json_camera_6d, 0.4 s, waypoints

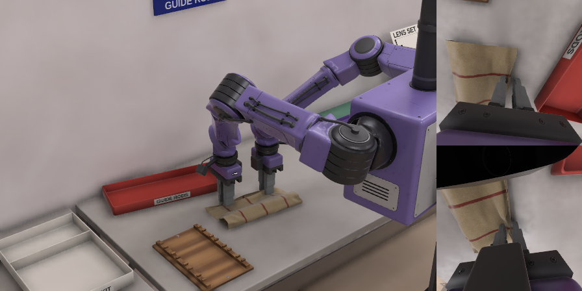R 142 125 1909, 3 89 46, -52 -38 77, 16. L 22 153 1857, 2 88 47, -52 -39 76, 18. Base. Camera 1815, -2 -89 -46
{"right": {"position": [0.142, 0.125, 1.909], "rotation": [-0.855, 0.258, -0.451, -0.519, -0.380, 0.766], "gripper": 0.016}, "left": {"position": [0.022, 0.153, 1.857], "rotation": [-0.852, 0.262, -0.454, -0.524, -0.392, 0.756], "gripper": 0.018}, "base": [0.000, 0.000, 0.000]}

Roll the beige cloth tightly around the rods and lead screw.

{"right": {"position": [0.141, 0.123, 1.908], "rotation": [-0.854, 0.258, -0.451, -0.519, -0.380, 0.766], "gripper": 0.016}, "left": {"position": [0.022, 0.152, 1.857], "rotation": [-0.852, 0.262, -0.454, -0.524, -0.392, 0.756], "gripper": 0.018}, "base": [0.000, 0.000, 0.000]}
